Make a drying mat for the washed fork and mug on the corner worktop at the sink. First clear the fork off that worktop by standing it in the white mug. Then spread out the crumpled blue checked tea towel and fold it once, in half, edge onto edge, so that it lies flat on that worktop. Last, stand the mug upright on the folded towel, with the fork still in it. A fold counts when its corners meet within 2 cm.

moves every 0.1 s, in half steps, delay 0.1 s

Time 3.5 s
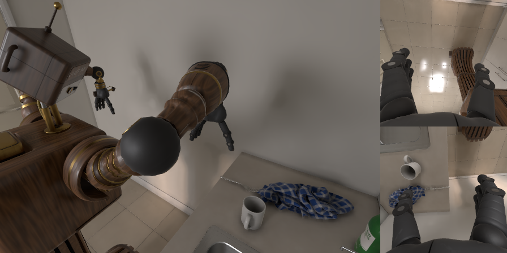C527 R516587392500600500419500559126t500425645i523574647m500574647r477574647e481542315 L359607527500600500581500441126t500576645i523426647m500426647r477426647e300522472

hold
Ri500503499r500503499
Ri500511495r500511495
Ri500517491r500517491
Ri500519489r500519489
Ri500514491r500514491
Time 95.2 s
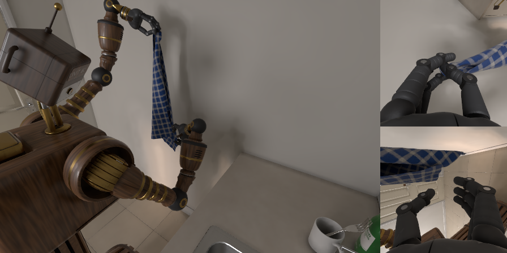C527 R476631481445556562536583458041t500471644i523529646m500529646r477529646e480664396 L456495512589545496456588516000t500501642i523513640m500488649r477511641e382548491

R501506523453530565500i500502501
R499506522450528565500t500498501
R499504522446528564500
R499504522445526561500
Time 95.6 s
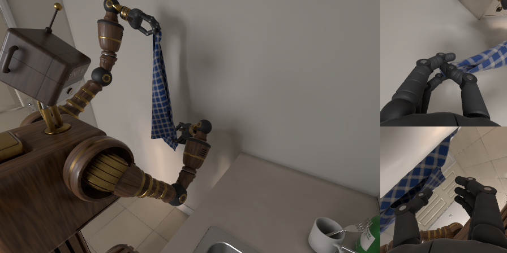C527 R475633486432547556483564425046t500467645i523531647m500531646r477531646e479662401 L456495512589545496456588516000t500501642i523513640m500488649r477511641e382548491

R497502520446524560500
R497502520447520555500
R498502516455516544500
R497500510465512534500
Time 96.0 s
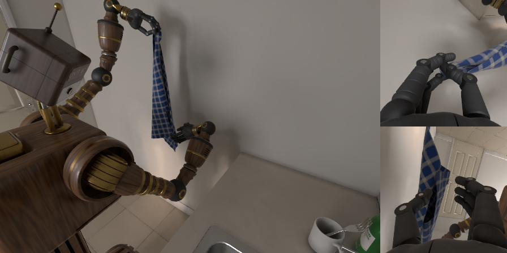C527 R475633490422538550453518414046t500467645i523531647m500531646r477531646e478660405 L456495512589545496456588516000t500501642i523513640m500488649r477511641e382548491

R497498508475508524500
R499498504485504514500
R499500502494502505500
hold
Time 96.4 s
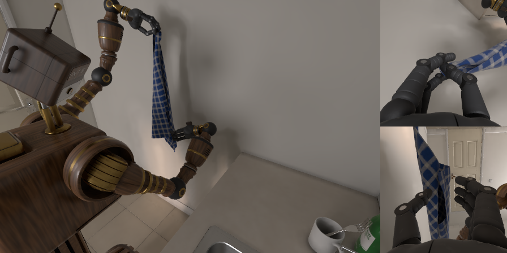C527 R474633492419534548448500414046t500467645i523531647m500531646r477531646e478660406 L456495512589545496456588516000t500501642i523513640m500488649r477511641e382548491

R500500497500500500500
hold
hold
R500498500
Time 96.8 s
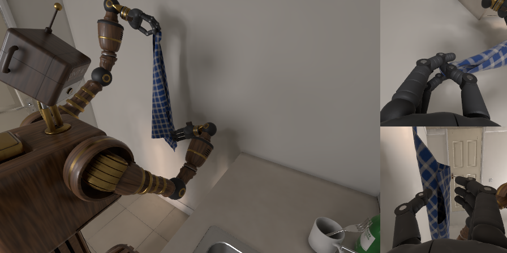C527 R474633491419534548448500414046t500467645i523531647m500531646r477531646e478660406 L456495512589545496456588516000t500501642i523513640m500488649r477511641e382548491

hold
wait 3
R494502505t500503500i500497500m500498501r500498500
R487504511t500504499i500498499m500499500r500499500
R479508515t500511498i500494499m500495500r500495500
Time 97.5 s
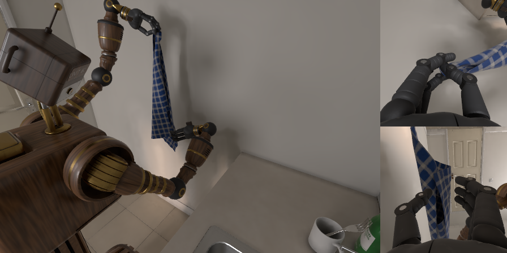C527 R474633492419534548448500414044t500468645i523530647m500530647r477530646e477660407 L456495512589545496456588516000t500501642i523513640m500488649r477511641e382548491

R473510520t500503500i500498500m500499500r500499500
R468512524t500508498i500495499m500495499r500495499
R466512522t500497501i500501500m500501500r500501500
R470510518r500501500
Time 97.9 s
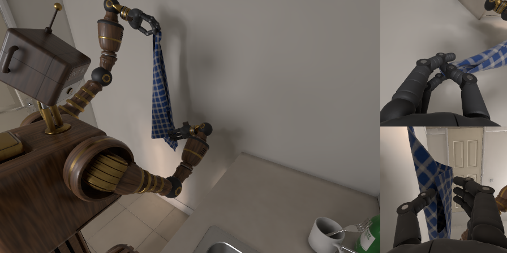C527 R468636497419534548449500414034t500475644i523526646m500527646r477527646e470662411 L456495512589545496456588516000t500501642i523513640m500488649r477511641e382548491

R476508512i500502501m500502501
R485504507
R490502503
Rt500499500
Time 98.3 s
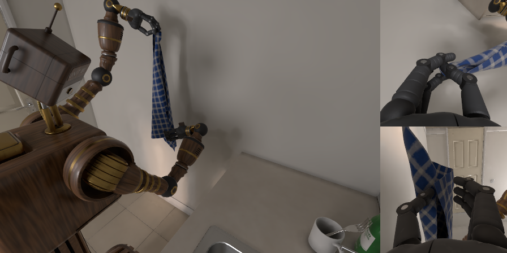C527 R463638499419534548448500414039t500471645i523528647m500529647r477528646e467663412 L455495512589545496456588516000t500501642i523513640m500488649r477511641e382548491

hold
Rt500504500i500495500m500495500r500497501
Rt500505500m500494500r500496501
Ri500495500r500495500
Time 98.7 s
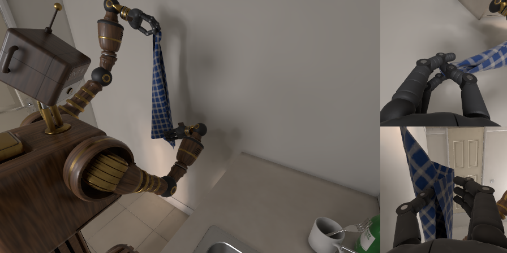C527 R463638500419534548448500414037t500472645i523526647m500527647r477527647e467663412 L456495512589545496456588516000t500501642i523513640m500488649r477511641e382548491

Rt500505500i500495500m500494500r500494500
Rt500505500i500495500m500494500r500494500
Rt500505500i500495500m500494500r500495500
Rt500505500i500495500m500494500r500494500
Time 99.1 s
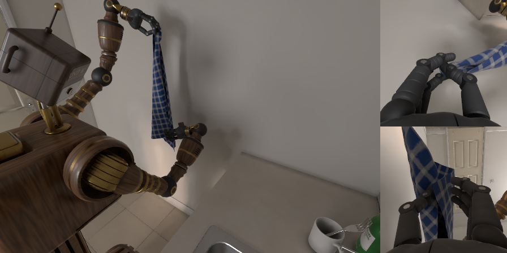C527 R463638500419534548448500414024t500478645i523520647m500520647r477521647e467663412 L456495512589545496456588516000t500501642i523513640m500488649r477511641e382548491

Rt500505500i500495500m500494500r500494500
Rt500505500i500495500m500494500r500494500
Rt500505500i500494500m500494500r500494500
Rt500505500i500494500m500494500r500494500
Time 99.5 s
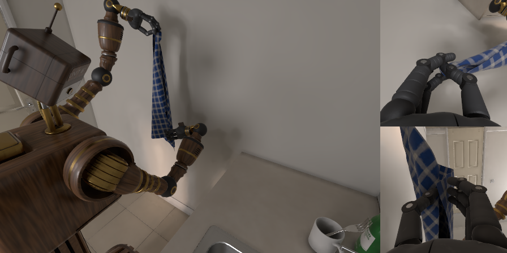C527 R463638500419534548448500414012t500483645i523515647m500513647r477514647e467663412 L456495512589545496456588516000t500501642i523513640m500488649r477511641e382548491

Rt500505500i500494500m500494500r500494500
Rt500505500i500494500m500494500r500494500
Rt500505500i500494500m500494500r500494500
Rt500505500i500494499m500494499r500494499
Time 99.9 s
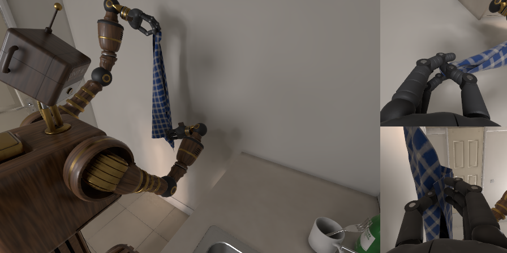C527 R463638500419534548448500414001t500488645i523508647m500507647r477508647e467663412 L456495512589545496456588516000t500501642i523513640m500488649r477511641e382548491

Rt500505500i500494500m500494499r500494500
Rt500506500i500494500r500495500
Rt500507497i500497499m500493497r500497499
Rt500517492i500492496m500486494r500492496
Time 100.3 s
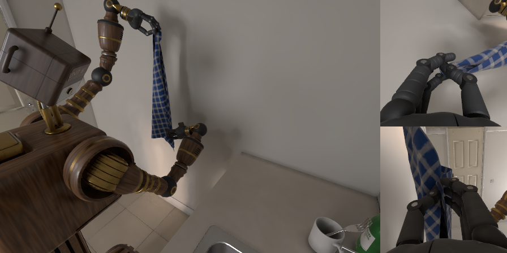C527 R463638500419534548448500414000t500490646i523502647m500507649r477502647e467663412 L456495512589545496456588516000t500501642i523513640m500488649r477511641e382548491

Rt500526485i500488493m500481491r500487493
Rt500527484i500488494m500479491r500488494
Ri500492496
Rm500478490
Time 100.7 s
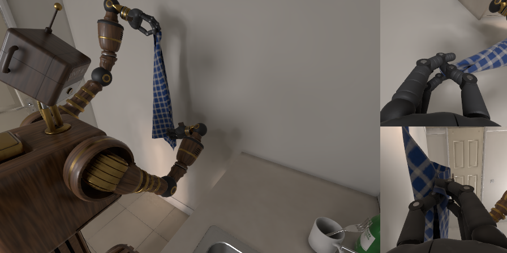C527 R463638500419534548448500414000t500495644i523490641m500508649r477492642e467663412 L456495512589545496456588516000t500501642i523513640m500488649r477511641e382548491

hold
hold
hold
hold
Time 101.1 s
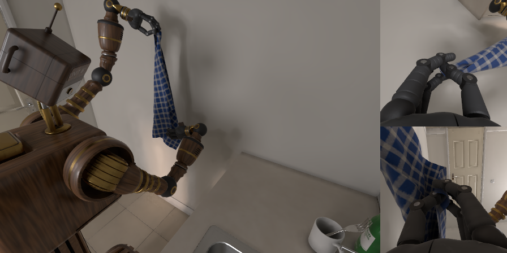C527 R463638500420534548448500414000t500496644i523488640m500509649r477491642e467663412 L456495512589545496456588516000t500501642i523513640m500488649r477511641e382548491

hold
hold
hold
hold
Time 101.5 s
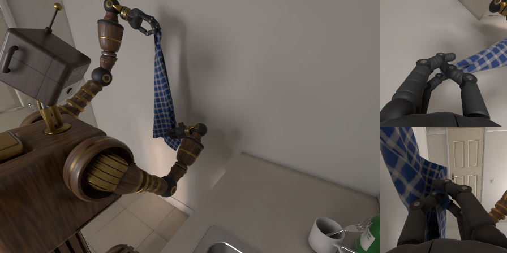C527 R463638500420534548448500414000t500496644i523488640m500509649r477491642e467663412 L456495512589545496456588516000t500501642i523513640m500488649r477511641e382548491

hold
hold
hold
hold
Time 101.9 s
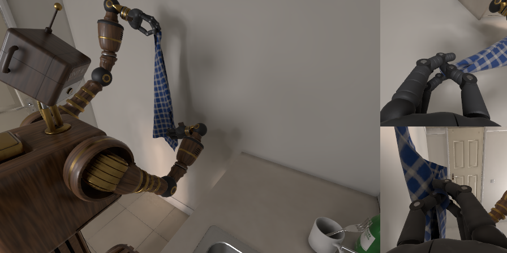C527 R463638500420534548448500414000t500496644i523488640m500509649r477491642e467663412 L456495512589545496456588516000t500501642i523513640m500488649r477511641e382548491

hold
hold
hold
hold
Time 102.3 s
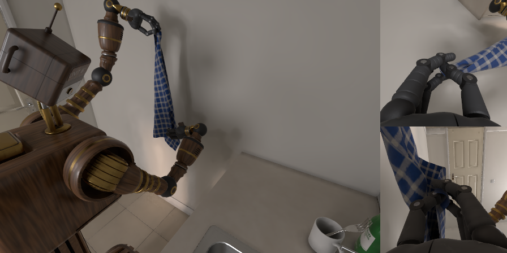C527 R463638500420534548448500414000t500496644i523488640m500509649r477491642e467663412 L456495512589545496456588516000t500501642i523513640m500488649r477511641e382548491

hold
hold
hold
hold
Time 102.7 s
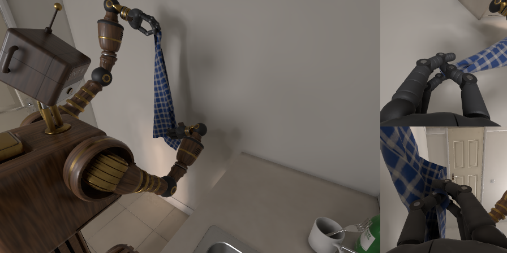C527 R463638500420534548448500414000t500496644i523488640m500509649r477491642e467663412 L456495512589545496456588516000t500501642i523513640m500488649r477511641e382548491

hold
hold
hold
hold
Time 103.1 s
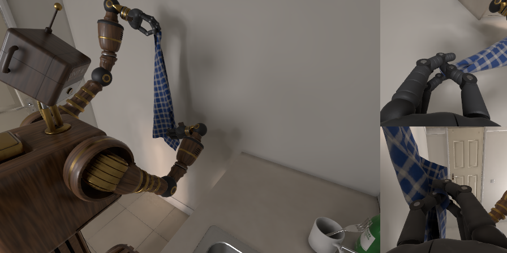C527 R463638500420534548448500414000t500496644i523488640m500509649r477491642e467663412 L456495512589545496456588516000t500501642i523513640m500488649r477511641e382548491

hold
hold
hold
hold
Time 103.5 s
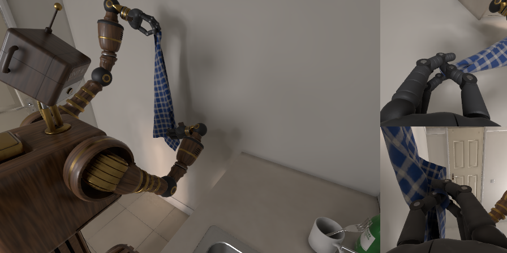C527 R463638500420534548448500414000t500496644i523488640m500509649r477491642e467663412 L456495512589545496456588516000t500501642i523513640m500488649r477511641e382548491

hold
hold
hold
hold
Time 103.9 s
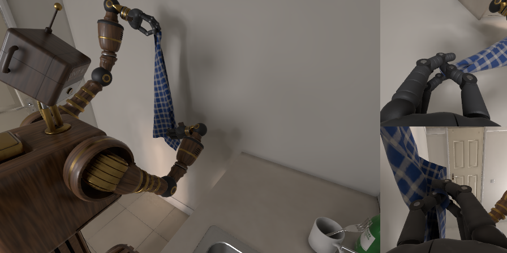C527 R463638500420534548448500414000t500496644i523488640m500509649r477491642e467663412 L456495512589545496456588516000t500501642i523513640m500488649r477511641e382548491

hold
R503498500501500498500
R510494497504502498500 L500498497500502500500
R518488496504504498500 L501496496501502498500
R525482493508506496500 L500496493504504498500
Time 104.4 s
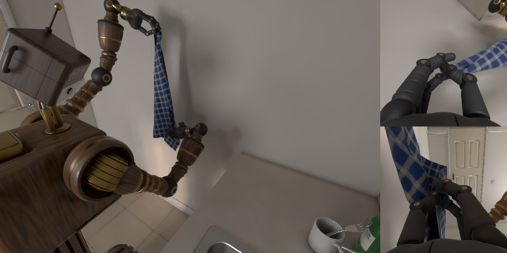C527 R465637499421534550447502415000t500496644i523488640m500509650r477491641e468662411 L456495512589545495456588517000t500501642i523513640m500488649r477511641e382548491

R535474489510510493500 L501496488505506496500
R542466486513510492500 L501496486505506496500
R550456482517512490500 L500494483505506496500
R554450477519514487500 L500494483506508495500
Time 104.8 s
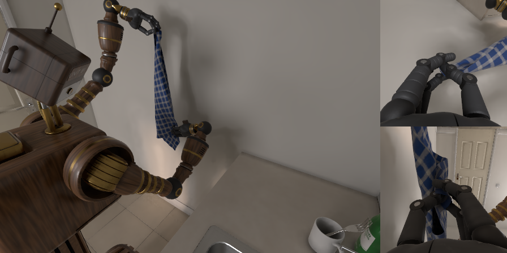C527 R475629497427534560441514421000t500497643i523488640m500509650r477489640e476661406 L456494509590543493460589522000t500501642i523513640m500488649r477511641e383549492

R558438471521514485500 L500494480508510493500
R562428466525516483500 L499492477509510491500
R561416458527516480500 L499492474509512491500
R557406450529516477500t500520487 L498494472509512491500
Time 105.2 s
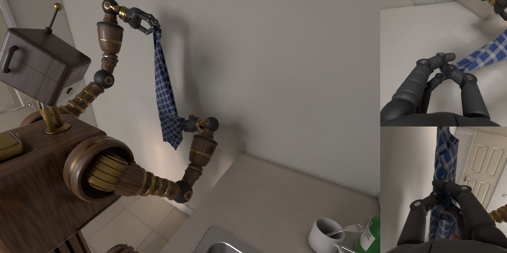C527 R488613489440531574436536433000t500498643i523488640m500510650r477489640e489656395 L456492504592538488467589531000t500501642i523513640m500488649r477511641e384552493

R551396441532516474500 L498492469510514490500
R547388433533516472500 L496492468513516489500
R544394426530516470500 L493494465513516489500
R545406421525518469500 L493494462511514488500
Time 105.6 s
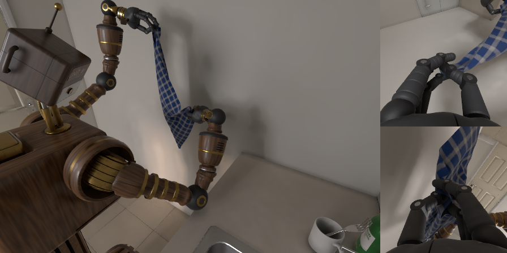C527 R500590475456523587440564452000t500499643i523488640m500510650r477489640e504644376 L456491497593532481478588542000t500501642i523513640m500488649r477511641e386555494

R554426423517520470500 L493494462511514488500
R566446427509520474500 L493496462513516489500
R572456429505522476500 L492496464513516489500
R574460433502524477500e504402372 L492498464513514489500
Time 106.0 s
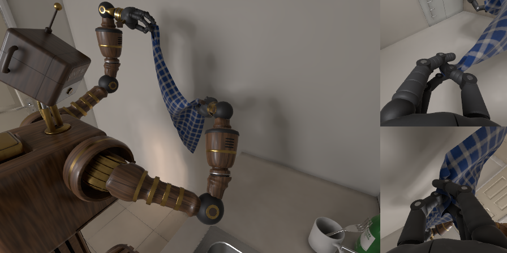C527 R515576458476523594449579467000t500499642i523488640m500511650r477489640e512625347 L454490488593526473491585552000t500501642i523513640m500488649r477511640e388559494

R572460436498524476500e492398382 L491498461513514489500
R566454437496524475500e483396398 L490498460511514488500
R559448439496524475500 L490500463510512490500
R553446445496524475500 L492498464510510490500
